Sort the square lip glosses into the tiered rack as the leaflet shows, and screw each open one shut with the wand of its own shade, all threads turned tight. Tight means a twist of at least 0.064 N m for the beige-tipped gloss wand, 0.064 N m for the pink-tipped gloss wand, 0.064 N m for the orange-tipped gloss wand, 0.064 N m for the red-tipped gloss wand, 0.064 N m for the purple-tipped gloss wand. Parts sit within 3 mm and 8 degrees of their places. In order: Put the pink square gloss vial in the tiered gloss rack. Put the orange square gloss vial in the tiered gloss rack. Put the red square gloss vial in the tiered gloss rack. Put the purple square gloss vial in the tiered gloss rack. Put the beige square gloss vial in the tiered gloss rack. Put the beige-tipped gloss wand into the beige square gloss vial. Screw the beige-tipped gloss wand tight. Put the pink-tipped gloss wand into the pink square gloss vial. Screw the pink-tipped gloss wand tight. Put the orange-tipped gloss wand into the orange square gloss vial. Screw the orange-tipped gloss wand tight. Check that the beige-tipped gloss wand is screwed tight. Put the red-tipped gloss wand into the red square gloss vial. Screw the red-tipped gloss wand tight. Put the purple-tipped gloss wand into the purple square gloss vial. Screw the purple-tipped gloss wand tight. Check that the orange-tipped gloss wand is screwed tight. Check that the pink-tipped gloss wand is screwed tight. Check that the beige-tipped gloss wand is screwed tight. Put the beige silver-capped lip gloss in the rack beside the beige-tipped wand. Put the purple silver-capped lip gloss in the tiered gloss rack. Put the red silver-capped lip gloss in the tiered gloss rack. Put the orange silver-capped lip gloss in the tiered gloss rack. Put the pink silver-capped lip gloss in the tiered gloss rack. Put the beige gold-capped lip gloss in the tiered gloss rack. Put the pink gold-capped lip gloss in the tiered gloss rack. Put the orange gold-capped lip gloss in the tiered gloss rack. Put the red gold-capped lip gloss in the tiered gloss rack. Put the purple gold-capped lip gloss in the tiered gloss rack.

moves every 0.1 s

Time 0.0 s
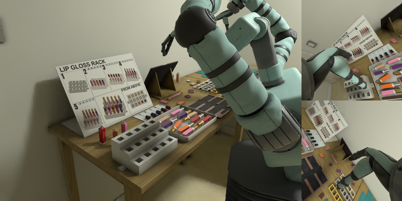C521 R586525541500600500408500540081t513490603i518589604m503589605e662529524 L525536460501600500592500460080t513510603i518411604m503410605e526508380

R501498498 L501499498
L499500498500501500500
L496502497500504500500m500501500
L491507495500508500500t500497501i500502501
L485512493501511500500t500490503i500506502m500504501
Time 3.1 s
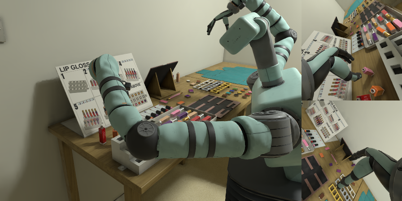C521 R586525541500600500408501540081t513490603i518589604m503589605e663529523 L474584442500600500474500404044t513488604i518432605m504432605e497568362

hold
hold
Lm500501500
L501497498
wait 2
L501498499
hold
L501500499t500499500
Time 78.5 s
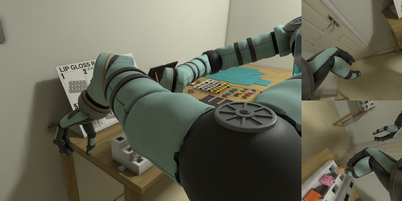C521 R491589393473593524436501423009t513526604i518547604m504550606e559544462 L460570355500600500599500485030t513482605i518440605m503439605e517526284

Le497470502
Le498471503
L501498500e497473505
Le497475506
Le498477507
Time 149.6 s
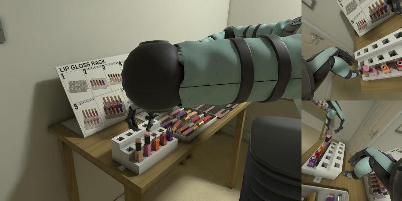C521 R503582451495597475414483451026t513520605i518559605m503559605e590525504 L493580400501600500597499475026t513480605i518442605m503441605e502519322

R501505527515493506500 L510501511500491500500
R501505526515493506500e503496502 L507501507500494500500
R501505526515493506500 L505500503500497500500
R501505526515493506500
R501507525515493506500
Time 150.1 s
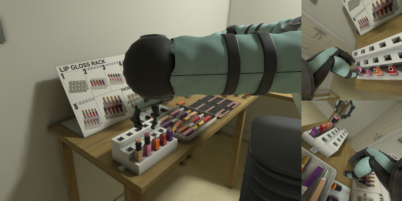C521 R503586467485599501424489436026t513520605i518559605m503559605e593524506 L496581403501600500599499485025t513479605i518442605m503441605e502518329

R499511521514494505500
R497515517511495504500
R496521512509496504500
R495525507508496503500
R494525505507497503500
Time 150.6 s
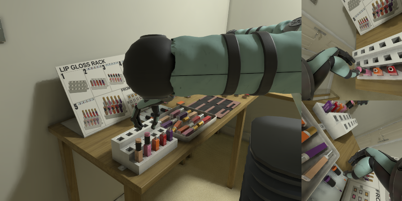C521 R501597477476595519432498427026t513520605i518559605m503559605e593530504 L496581403501600500599499485025t513479605i518442605m503441605e502518329

R494524504506498503500t500501500i500499500
R497518503504498502500
R498509501503499501500
R500503500
L501498500500499500500
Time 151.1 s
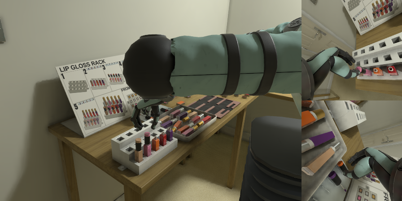C521 R498605479473593525434501425025t513521605i518558605m503559605e590535502 L496581403501600500599499485025t513479605i518442605m503441605e502518329

hold
L501499499
hold
hold
R500498498
hold
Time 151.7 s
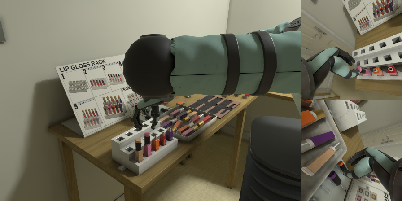C521 R498605479473593525434501425025t513521605i518558605m503559605e590535502 L496581403501600500599499486025t513479605i518442605m503441605e502518329

hold
hold
L501500499
L501503499
L501507499
L501510498500501500500
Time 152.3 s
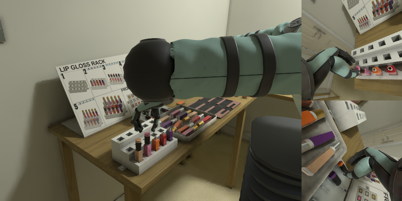C521 R498605479473593525434501425025t513521605i518558605m503559605e590535502 L497584403501600500599499485025t513479605i518442605m503441605e502519330

L501511498
L502511498
L502508498
L501504499
hold
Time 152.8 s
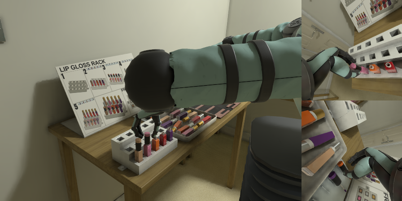C521 R498605479473593525434501425025t513521605i518558605m503559605e590535502 L497589403501600500599499485025t513479605i518442605m503441605e502523329

L501499499499500500500
Lt499497500i500503500m500502500
Lt499495500i500505500m500504500
Lt500495500i500505500
Lt500495500i500505500m500504500
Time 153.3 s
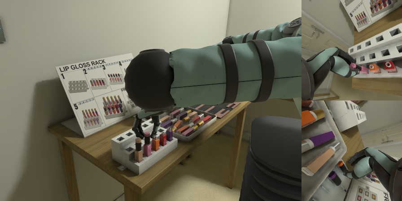C521 R498605479473593525434501425025t513521605i518558605m503559605e590535502 L497589403501600499599499485016t513475605i518447605m503445605e502523330

Lt500495500i500505500m500504500
Lt500500499i500501500m500504501
L501499499500503500500t500501499m500504500
L501499499501518500500m500505500
L501499499501535500500t500496499i500504499m500501499
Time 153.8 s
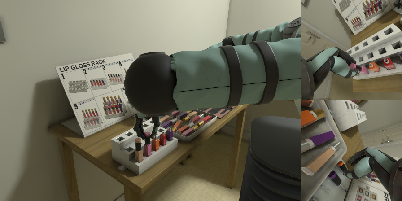C521 R498605479473593525434501425025t513521605i518558605m503559605e590535502 L497589403501600499594499466014t513476604i518448606m503450606e502524327

L502499498500542500500t501490498i500507498m500501499
L502499498500544499500t501485496i499510497m500501499
L501498498501544499500t501485496i499510497m500502499e503488476
L501499498501543499500t500487496m500503499
L501499498501542499500i500511496
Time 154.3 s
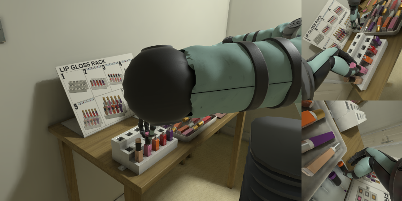C521 R498605479473593525434501425025t513521605i518558605m503559605e590536502 L498590403501600498538497408010t513472604i518448606m503450605e504519313

L501499498501541499500
L500499499501539499500e499497504
L499498499501538499500e500518503
L500498499501540499500
L501499499501543499500
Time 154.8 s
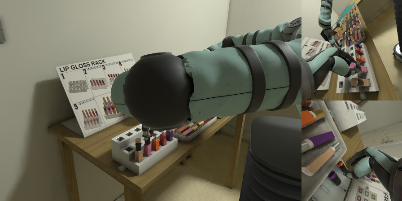C521 R498605479473593525434501425025t513521605i518558605m503559605e590535502 L497589402500600498463498407010t512472604i519449605m503450605e504521313

L502499499501544499500
L502498499500543500500
L501498500500543500500
L501499500500543500500
L501499500500543500500e501500544
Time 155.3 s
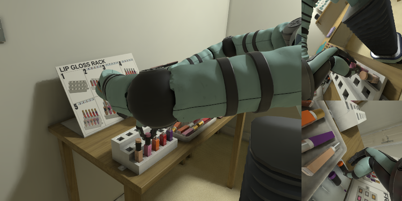C521 R498605479473593525434501425025t513521605i518558605m503559605e590535502 L498590402501600500406501465010t512472604i519449605m503450605e503530329

L500499499499543501500t502489497
L500498499499532501500t501495499i499505499m500501500
L501498499499514501500t500501500i500499500m500499500
hold
Lt500501500i500499500m500498500
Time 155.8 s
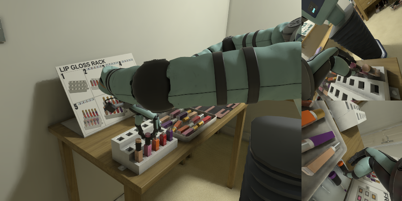C521 R498605479473593525434501425025t513521605i518558605m503559605e590535502 L498589402500600499400500501013t512474604i519447606m503449605e504529342

Lt500502500i500498500m500498500
Lt500503500i500497500m500496500
Lt500505500i500496500m500495500
Li499497500
hold
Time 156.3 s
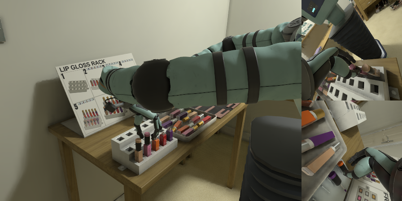C521 R498605479473593525434501425025t513521605i518558605m503559605e590535502 L497589402500600499400500501023t512479604i518443606m503443605e504529342

Lm501499500
L501499499500487500500e500507491
L501499499500467500500
L501498499500455500500
L502498499500452501500
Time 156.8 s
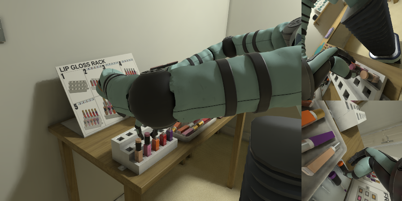C521 R498605479473593525434501425025t513521605i518558605m503559605e590535502 L498590402500600498413499451024t512479604i518443606m504443605e503531331

L502499499500451501500
L501498499501451500500
L501498500501452500500
L501499500500451501500
L502499500500452501500
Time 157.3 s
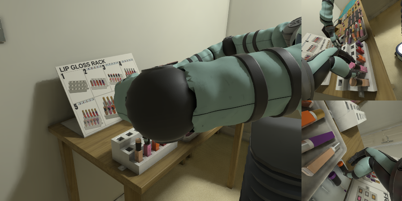C521 R498605479473593525434501425025t513521605i518558605m503559605e590535502 L497590402500600497488497401024t512479604i518443606m504443605e504525312

L503498500501455500500e501490492
L503498501501456500500e502511495
L501498501501453501500
L499498501501451502500
L500498501500451502500
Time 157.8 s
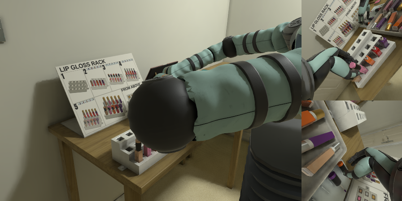C521 R498605479473593525434501425025t513521605i518558605m503559605e590535502 L497590403502600499570498429024t512479604i518443606m504443605e505528312

L500498501500451502500
L500498501500451502500
L501498501499461502500e497502536
L501498500499481501500
L501498499499495501500
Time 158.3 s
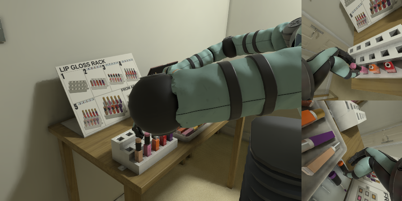C521 R498605479473593525434501425025t513521605i518558605m503559605e590535502 L497589403501600500599499485024t512479604i518443606m504443605e503531327

hold
hold
hold
L500499500
L499500500t500497500i500504500m500503500
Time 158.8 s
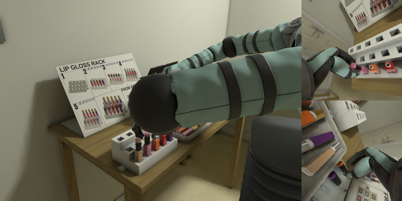C521 R498605479473593525434501425025t513521605i518558605m503559605e590535502 L497590403501600500599499485024t512479604i518443606m504443605e503531327

Lt500495500i500507500m500505500
Lm500505500
Lt500496500i500507499m500505500
L501498499t500501500i500504499m500505500
Li500502499m500505500
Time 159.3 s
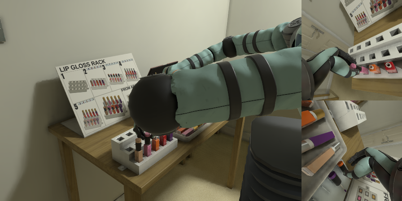C521 R498605479473593525434501425025t513521605i518558605m503559605e590535502 L496590403501600500599499484014t512477605i518450606m504450606e503531327

L501498499500503500500m500505500
L501499499500518499500t501498500m500501500
L502499499500535499500t501492499i499504499m500501499
L502499498500542500500t501487497i499507498m500502498
L501499498501543500500t500485496i499510497m500504498
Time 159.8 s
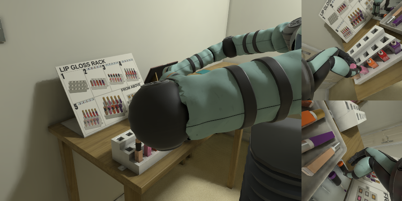C521 R498605479473593525434501425025t513521605i518558605m503559605e590535502 L497590403501600498578498437011t513475605i518450605m504452605e504531317

L501499498501544499500e503487476
L502499498501544499500i500510497m500505498
L502499498501544499500
L501499498501544499500
L499499499501543499500
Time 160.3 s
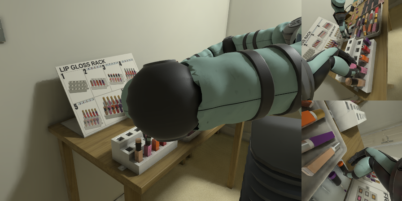C521 R498605479473593525434501425025t513521605i518558605m503559605e590535502 L498590402500600498505498400010t512475605i519452605m503452605e505523310

L499499499500542499500
L500499499500543499500
L501499499501544499500
L501499499501544499500
L501499499500543499500
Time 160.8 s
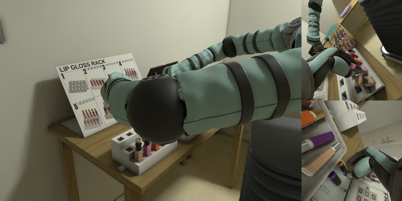C521 R498605479473593525434501425025t513521605i518558605m503559605e590535502 L497590402500600499430499429010t512475605i519452605m503453605e504530319

L501499499500543499500
L501499500500544499500
L501498500499544500500
L500499499499540501500t500489497i499507497m500503499
L500499499499525500500t500496499i500502499m500501499
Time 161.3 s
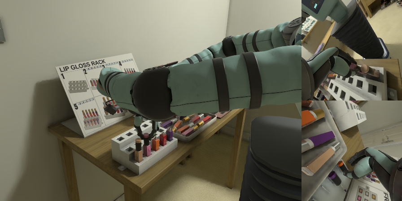C521 R498605479473593525434501425025t513521605i518558605m503559605e590535502 L497590402500600500400500498010t512475605i519452605m503452605e504532339

L501498499t500501500i500499500m500499500
Lt500502500i500499500m500499500
L501499499500500501500t500502500i500498500m500498500
L501499499t500502500i500498500m500498500
Lt500505500i500493500m500493500
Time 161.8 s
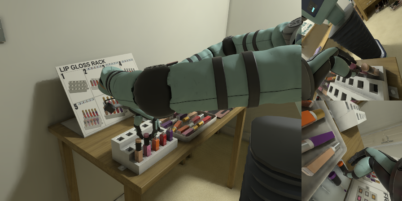C521 R498605479473593525434501425025t513521605i518558605m503559605e590535502 L497590402500600499400500501016t512478605i519448606m503449605e505531342

Lt501504500m500492500
Lt501501500i499495500
hold
L501498499500497500500t500498500
L502498499500479500500e497499484
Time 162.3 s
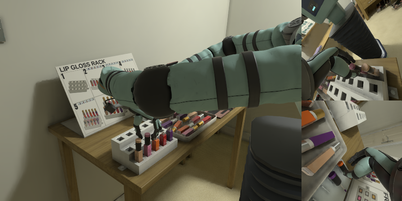C521 R498605479473593525434501425025t513521605i518558605m503559605e590535502 L497590402500600499400500495025t513480605i518442606m503442605e504531342

L502499499500461500500
L501499498500453501500
L501498498500451501500
L502498499501451500500e502495460
L502498500501451500500
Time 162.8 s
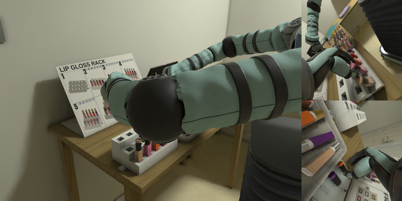C521 R498605479473593525434501425025t513521605i518558605m503559605e590535502 L498590402500600497442498418024t513479605i518442606m503442605e504530320

L501499500501451501500
L501499500501451501500
L501498500501453500500
L503498500501456500500e501499494
L503498501500455501500
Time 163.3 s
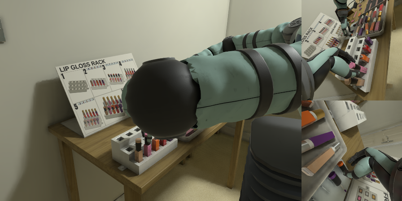C521 R498605479473593525434501425025t513521605i518558605m503559605e590536502 L498590402502600497528497404024t513479605i518442606m503442605e505522310

L500498501501452501500
L499497501501451502500
L500498501500451502500
L500498501500451502500
L500498501499453501500
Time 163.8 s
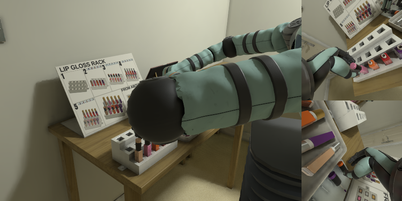C521 R498605479473593525434501425025t513521605i518558605m503559605e590536502 L497590403502600500594498466024t513479605i518442606m503442605e504530320

L501498500499468501500
L501498500499487502500
hold
hold
hold
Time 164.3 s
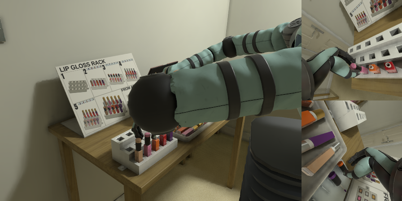C521 R498605479473593525434501425025t513521605i518558605m503559605e590536502 L497590403501600499599499485024t513479605i518442606m503442605e503531328

hold
Lt500495500i500506500m500505500
Lt500494500
Li500506500m500505500
Lt500495500i500507500m500505500
Lt500499500i500502500m500505500
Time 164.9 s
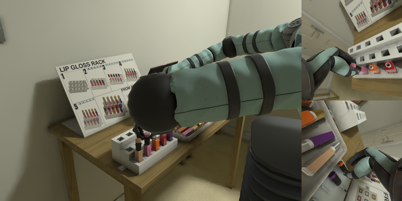C521 R498605479473593525434501425025t513521605i518558605m503559605e590536502 L497590403501600499599499485014t513474605i518448606m503448605e503531328

Li500501499m500505500
L501499499500507500500t500495499i500505499m501501500
L502499499500524499500t501489497i499508498m501501499
L502499498501538499500t501486496i499510497m501502498
L501499498501543500500t501486496i499511497m500504498
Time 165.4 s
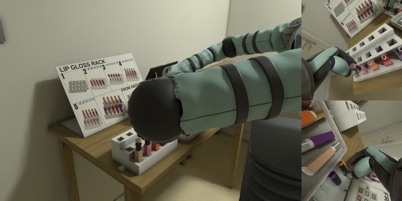C521 R498605479473593525434501425025t513521605i518558605m503559605e590536502 L497590403501600499589498454011t513474605i518450606m504450606e504531320

L501499498501543500500t501485495i499511496e504490472
L502499498501543499500t501484495i499512496m500505498
L502499498500544499500
L501500498500544499500
L500500498501543499500
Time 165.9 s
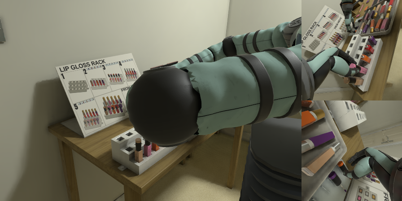C521 R498605479473593525434501425025t513521605i518558605m503559605e590535502 L498590403500600497525497403010t513473605i518451606m503450605e505524310

L499499499501543499500
L499499499501543499500
L500499499501543498500
L501499499500544498500
L501499499500544499500
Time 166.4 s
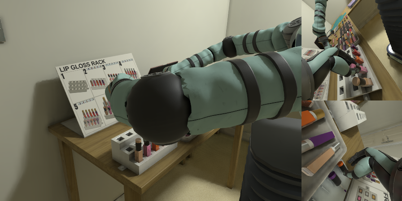C521 R498605479473593525434501425025t513521605i518558605m503559605e590535502 L497590402500600498445499416010t513473605i518451606m503450605e504529317

L501499499500543499500
L501499499500543499500
L501499499500544500500
L501499500500544500500
L501499500500537500500t501491497i500506498m500503499
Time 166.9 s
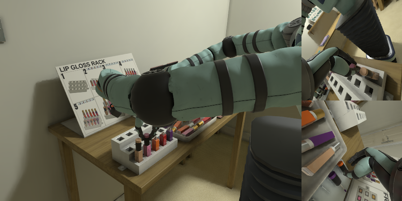C521 R498605479473593525434501425025t513521605i518558605m503559605e590535502 L497590402501600500401500484010t513473605i518452606m503450605e504532337

L501499499499520500500t500498500i500501500m500501500
Lt500501500i500499500m500499500
Lt500501500i500498500m500498500
Lt500502500m500498500
Lt500502500i500498500m500497500
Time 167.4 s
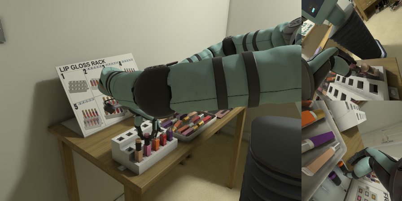C521 R498605479473593525434501425025t513521605i518558605m503559605e590535502 L497590401501600499400501502014t513475605i518449606m503448606e505531342

Lt500506499i499492499m500494499
Lt500504499
Lm500497500
Li500498500
L501498499500492501500
